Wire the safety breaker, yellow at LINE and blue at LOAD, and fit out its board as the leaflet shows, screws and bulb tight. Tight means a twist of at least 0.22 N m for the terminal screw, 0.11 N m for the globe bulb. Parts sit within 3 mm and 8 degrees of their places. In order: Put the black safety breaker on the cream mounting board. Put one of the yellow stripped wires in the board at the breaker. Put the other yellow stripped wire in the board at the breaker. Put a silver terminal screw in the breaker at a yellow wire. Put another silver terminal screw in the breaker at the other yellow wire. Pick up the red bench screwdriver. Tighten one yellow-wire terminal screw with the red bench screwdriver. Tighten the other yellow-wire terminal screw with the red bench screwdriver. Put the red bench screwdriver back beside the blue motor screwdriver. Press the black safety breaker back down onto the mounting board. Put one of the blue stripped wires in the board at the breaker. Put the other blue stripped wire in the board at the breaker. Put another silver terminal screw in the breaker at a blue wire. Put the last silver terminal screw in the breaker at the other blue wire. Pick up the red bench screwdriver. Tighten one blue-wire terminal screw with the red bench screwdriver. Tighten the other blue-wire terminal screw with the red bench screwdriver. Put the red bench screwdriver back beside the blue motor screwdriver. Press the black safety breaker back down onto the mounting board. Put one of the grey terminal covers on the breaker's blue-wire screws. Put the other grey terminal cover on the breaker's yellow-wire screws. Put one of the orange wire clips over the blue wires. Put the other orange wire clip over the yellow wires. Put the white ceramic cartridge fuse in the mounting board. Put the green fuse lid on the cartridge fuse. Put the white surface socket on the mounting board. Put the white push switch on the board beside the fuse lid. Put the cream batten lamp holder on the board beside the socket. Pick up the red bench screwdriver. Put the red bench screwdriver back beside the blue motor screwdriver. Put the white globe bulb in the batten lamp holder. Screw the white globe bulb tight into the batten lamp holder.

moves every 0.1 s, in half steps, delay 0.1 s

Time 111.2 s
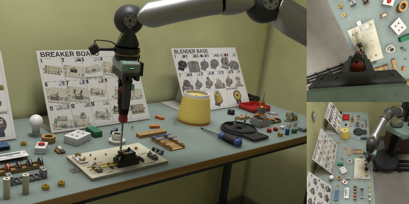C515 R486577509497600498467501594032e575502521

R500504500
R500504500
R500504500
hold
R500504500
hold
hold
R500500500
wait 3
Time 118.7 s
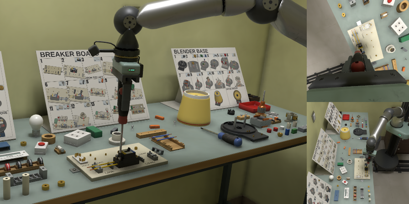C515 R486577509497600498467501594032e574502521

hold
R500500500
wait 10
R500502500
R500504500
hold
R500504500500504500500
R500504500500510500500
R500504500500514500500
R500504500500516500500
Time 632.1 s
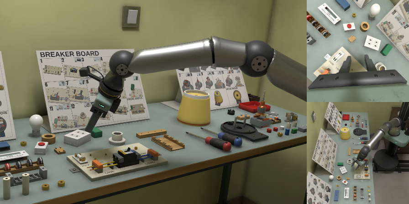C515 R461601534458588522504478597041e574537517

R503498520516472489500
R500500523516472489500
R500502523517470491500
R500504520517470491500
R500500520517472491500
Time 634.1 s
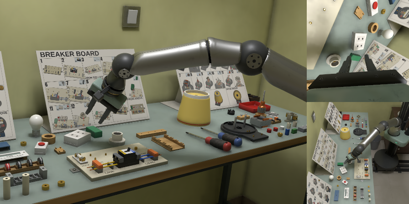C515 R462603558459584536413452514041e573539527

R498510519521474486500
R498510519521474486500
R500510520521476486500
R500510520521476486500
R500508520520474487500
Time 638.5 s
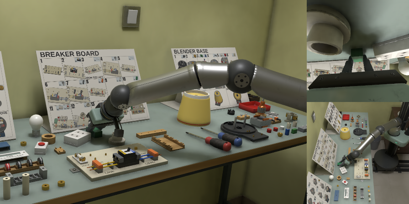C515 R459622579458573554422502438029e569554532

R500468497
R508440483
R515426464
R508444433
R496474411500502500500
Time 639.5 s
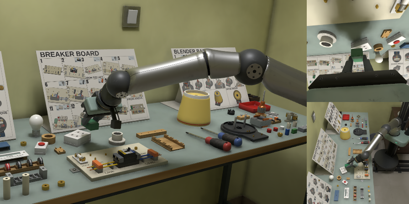C515 R458605549460573555420501440029e571545516

R493510404
R495512405
R496512414
R500514442
R502520468
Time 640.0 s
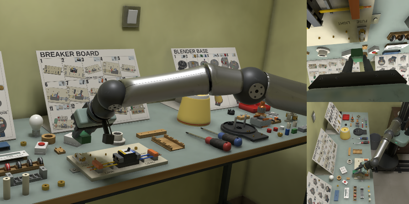C515 R457606526460573556419501441029e569555504

R501520483
R501520483
R500516490
R500514497
R500514500
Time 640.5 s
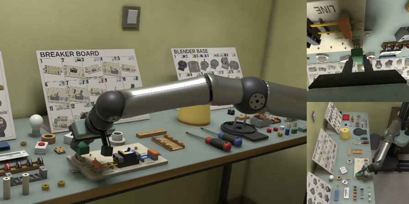C515 R457611517460573556419501441029e569560501

R502512501
hold
hold
hold
R501502498
R502504497
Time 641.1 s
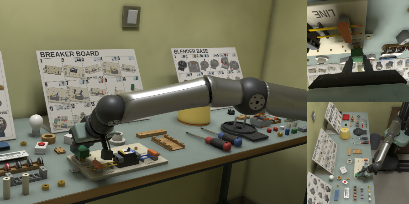C515 R457614518460573556419501441029e569560501

R504506498
R503506500
R500504500
R500504500
R500506500
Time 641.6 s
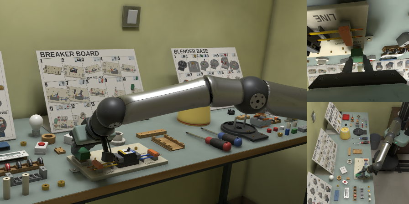C515 R457615517460573556419501441029e569559500

R500506500
R500506500
hold
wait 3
R500502500
hold
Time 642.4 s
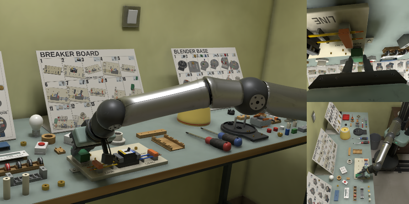C515 R457616517460573556419501441029e569560500

R500504500
hold
R502504501
hold
R500502500
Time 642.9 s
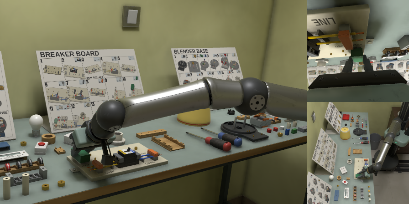C515 R458617517460573556419501441029e569560500

R500504500
R500504500
R500504500
R500506500
hold
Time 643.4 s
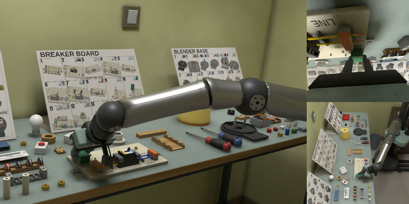C515 R458617517460573555419501441029e569561500

R500502500
R500502500
R500504500
R500504500
R500506500
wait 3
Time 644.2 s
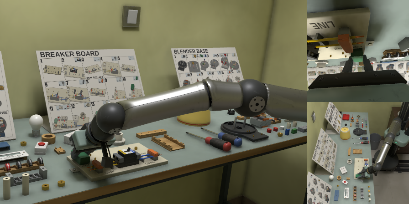C515 R458619517460573556419501441029e569561500

R499508502
hold
R500510500
hold
R502512501
hold
R502514501
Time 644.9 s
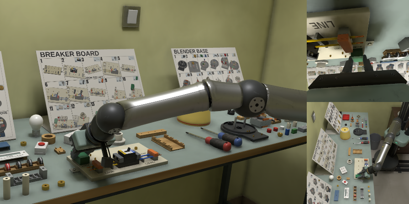C515 R457619517460573556419501441029e569562500

hold
R502516501
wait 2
R500514500
R500510500
R500508500
R499504502498500499515
R499504502498500499512
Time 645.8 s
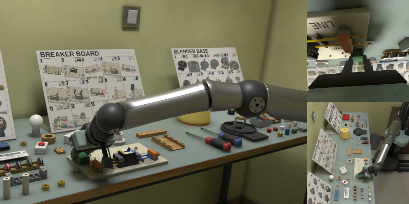C515 R457619517460573556419501441029e569562500

hold
hold
R500496500
R501486498
R504474498
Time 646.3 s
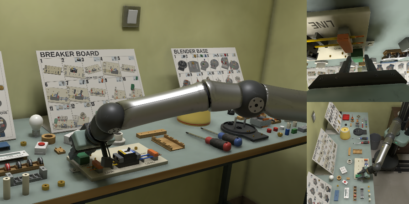C515 R457618517460573555419501441041e568562500

R506468499
R506470499
R503482500
hold
R500500500
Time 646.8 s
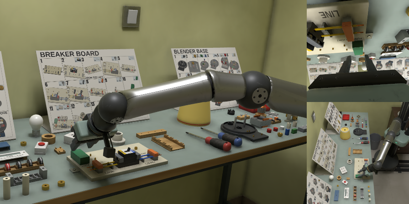C515 R458612517460573555420501441041e570556500

hold
R500498500499502502514
R505488504491510505500
R511478509480516510500
R514472511475520513500
R514474511475522513500
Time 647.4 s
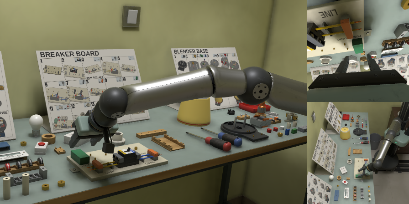C515 R459610517461575554417496445055e571551501

R514474508475520513500
R513474510475520513500
R514472511473520512500
R514474508473520512533
R510482510477522513500
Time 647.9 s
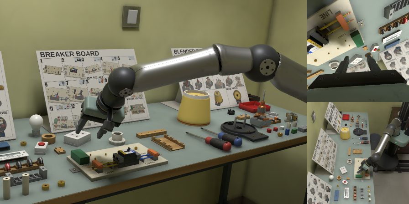C515 R463602520460582541410471468055e575538507

R504494511481526511500
R500500513483526509500
R501496516483526512500
R502496517483526512500
R503498515481524511500
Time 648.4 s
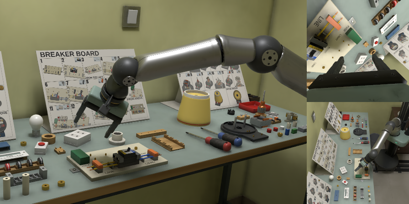C515 R464599524459584534410457497088e576533510

R503498515481524511500
R503498512481526511500
R501498511483526509500
R502498514481526511500
R503498515483524512500
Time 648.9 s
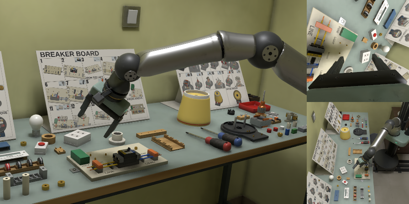C515 R465599527458586530417450527088e577531513

R503498515483524512500
R502498514481526511500
R505498514483526509500
R503498512483524509500
R502498514483526512500
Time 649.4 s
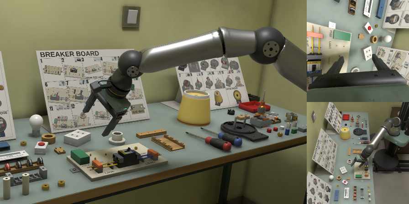C515 R466598531455586526433449554088e579528515

R501498516483526512500
R499498514481524511505
R495504519483526509500
R490510523484526511497
R487514520486526512500
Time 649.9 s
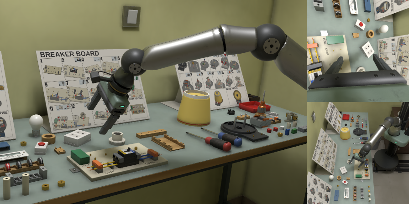C515 R465598536452585523455454576093e579526517

R487512523486526512500
R487512523485524509500
R489514524485526509500
R487514523484526511500
R486514522484526511500
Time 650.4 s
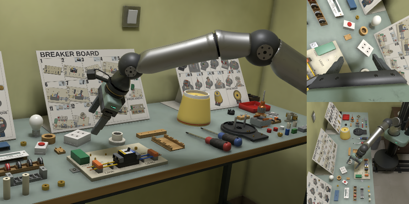C515 R462601542450583523480462590090e577531519

R486514525486526512500
R487512523486524512500
R490510523484524511500
R489514524485526509500
R486514525487526510500
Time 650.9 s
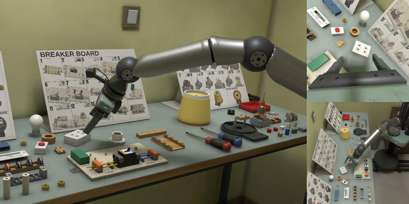C515 R458604548447581524504474596090e575536522

R485514523484526511500
R487520517484526511500
R487528510485526509500
R485530503484526508500
R488530503484524508500
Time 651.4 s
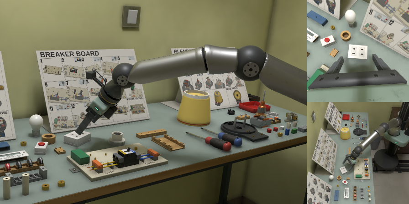C515 R455609554446580526530490595090e571543524

R493520502491516505500
hold
R500500500
hold
hold
hold
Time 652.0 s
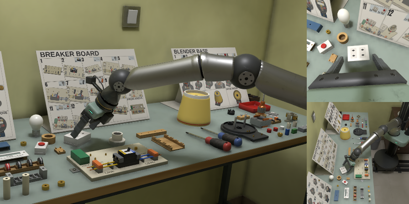C515 R452614555446580527544500590090e570548524

R500502500
R496506502
R495510504
R494510505
R495508504
R495510504
